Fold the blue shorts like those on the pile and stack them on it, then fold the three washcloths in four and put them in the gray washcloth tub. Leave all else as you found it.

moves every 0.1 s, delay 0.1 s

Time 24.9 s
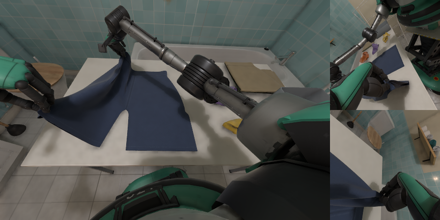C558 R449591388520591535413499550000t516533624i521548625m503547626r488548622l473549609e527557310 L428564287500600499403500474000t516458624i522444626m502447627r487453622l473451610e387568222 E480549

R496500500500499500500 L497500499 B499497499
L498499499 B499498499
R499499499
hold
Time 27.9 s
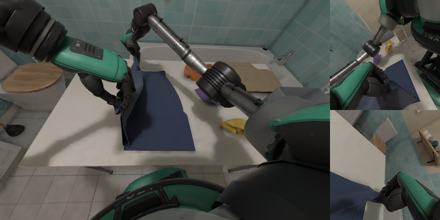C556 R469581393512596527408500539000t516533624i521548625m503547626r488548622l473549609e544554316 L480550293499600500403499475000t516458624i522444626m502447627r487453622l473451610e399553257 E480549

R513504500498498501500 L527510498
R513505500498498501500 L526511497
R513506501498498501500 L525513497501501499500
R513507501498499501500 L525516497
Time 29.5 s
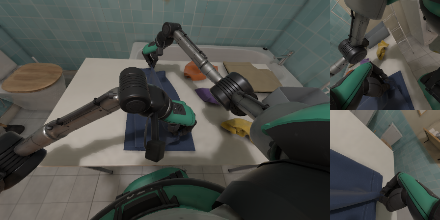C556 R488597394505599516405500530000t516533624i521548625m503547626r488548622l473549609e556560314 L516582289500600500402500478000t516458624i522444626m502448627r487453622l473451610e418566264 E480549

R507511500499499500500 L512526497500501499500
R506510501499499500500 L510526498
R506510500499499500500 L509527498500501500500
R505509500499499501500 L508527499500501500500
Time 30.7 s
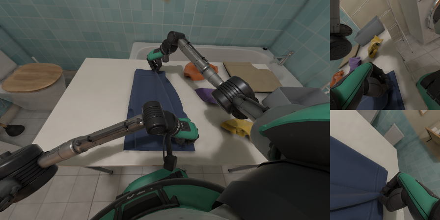C556 R493604394504599514404500529000t516533624i521548625m503547626r488548622l473549609e558563312 L523603288500600500402500479000t516458624i521444626m502448627r487453622l473451610e422574259 E480549

R494492500500500499500 L489479499
R492490500501501499500 L485473499
R492489500 L483471499
R492489499 L483472500
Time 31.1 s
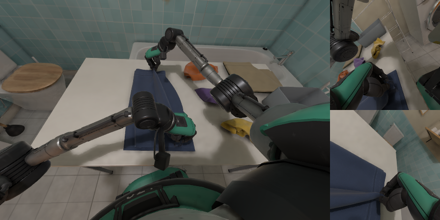C556 R490601394505599515404500530000t516533624i521548625m503547626r488548622l473549609e556561313 L517591288500600500402500479000t516458624i521444626m502448627r487453622l473451610e418570260 E480549

R492489500501501499500 L483473500
R491489500 L482473500
R491490499 L481474499500499500500
R490490499501501500500 L480474499
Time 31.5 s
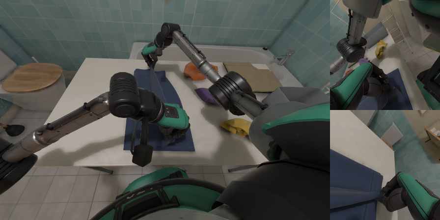C556 R487597394506599515405501530000t516533624i521548625m503547626r488548622l473549609e555560314 L510581288500600500402501479000t516458624i521444626m502448627r487453622l473451610e414567261 E480549

R490489500 L480474500
R490489500502501499500 L479475501
R490489499502501499500 L479475501499499501500
R488489499502501500500 L478475501
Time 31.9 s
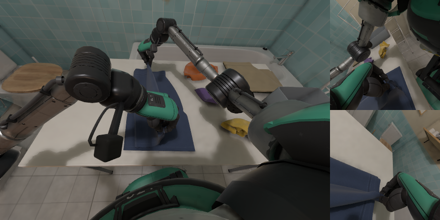C556 R482592394507598517405501532000t516533624i521548625m503547626r488548622l473549609e552558315 L500569288500600500402500478000t516458624i521444626m502448627r487453622l473451610e407561260 E480549

R488489499502501500500 L477476501
R488490499 L476477501500500500500
R487490498501501499500 L475479500
R487490499502501499500 L474481500
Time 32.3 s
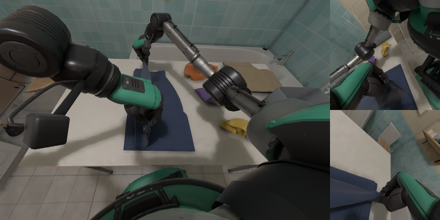C556 R476587393507598519406501533000t516533624i521548625m503547626r488548622l473549609e548556316 L490559288500600501403500478000t516458624i522444626m502448627r487453622l473451610e401557258 E480549

R487491499502501499500 L473483500499499500500
R486492499502501499500 L473485500
R484493499502502499500 L472487500
R484493499502502500500 L471489500500499501500
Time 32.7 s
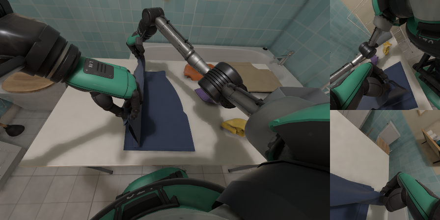C556 R470584393509597522406501535000t516533624i521548625m503547626r488548622l473549609e544554316 L478553288501600500403501477000t516458624i522444626m502448627r487453622l473451610e395554252 E480549

R483493498502501500500 L469490499
R484493498502501499500 L469491498
R486495499502501499500 L475493499
R490497499502501500500 L482496499
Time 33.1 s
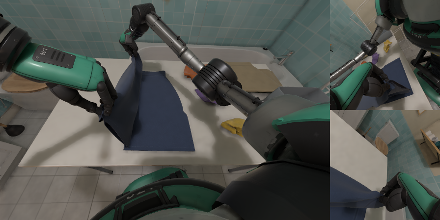C556 R464582393510596524407501537000t516533624i521548625m503547626r488548622l473549609e540552316 L467549288500600501403500476000t516458624i522444626m502448627r487453622l473451610e391552246 E480549

R495498500 L490498500499499500500
R499499500
L501499500500500500500
hold
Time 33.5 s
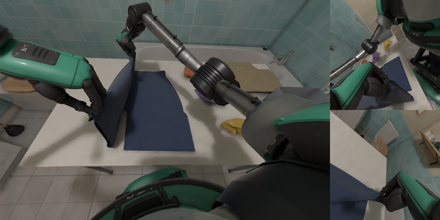C556 R462581393510596525407500537000t516533624i521548625m503547626r488548622l473549609e538551316 L463549288500600500403500475000t516458624i522444626m502447627r487453622l473451610e389552243 E480549

hold
L500500499
hold
hold
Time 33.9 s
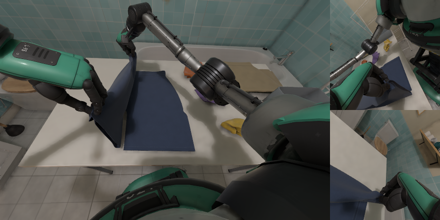C556 R462581393510596525407500537000t516533624i521548625m503547626r488548622l473549609e538551316 L463549288500600500403500475000t516458624i522444626m502447627r487453622l473451610e389552243 E480549

hold
hold
hold
hold
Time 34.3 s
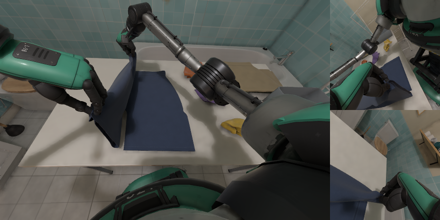C556 R462581393510596525407500537000t516533624i521548625m503547626r488548622l473549609e538551316 L463549288500600500403500475000t516458624i522444626m502447627r487453622l473451610e389552243 E480549

hold
hold
hold
hold
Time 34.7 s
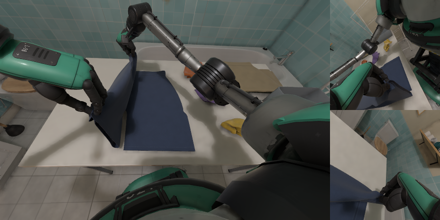C556 R462581393510596525407500537000t516533624i521548625m503547626r488548622l473549609e538551316 L463549288500600500403500475000t516458624i522444626m502447627r487453622l473451610e389552243 E480549

hold
hold
hold
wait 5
R502500500 L505502499
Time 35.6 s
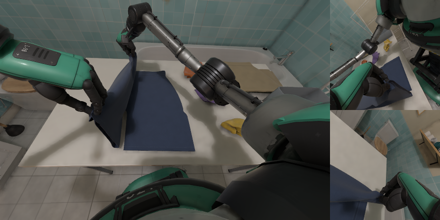C556 R462581393510596525407500537000t516533624i521548625m503547626r488548622l473549609e538551316 L463549288500600500403500475000t516458624i522444626m502447627r487453622l473451610e389552243 E480549

R505500500 L510507497
R508501501 L515512496
R510502501 L519516497
R511503500499500500500 L520518498501501500500
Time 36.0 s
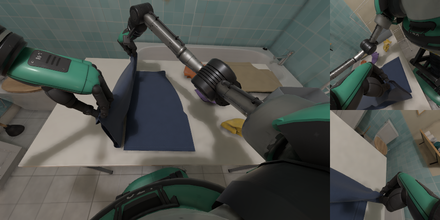C556 R465582393510596525407500537000t516533624i521548625m503547626r488548622l473549609e540552316 L468553287500600500403500475000t516458624i522444626m502448627r487453622l473451610e390554244 E480549

R511505500498500501500 L520519498
R510505501498499501500 L519519498500501500500
R510505501498498500500e509500502 L520518499
R512506501498499500500e510501501 L521518499500501500500
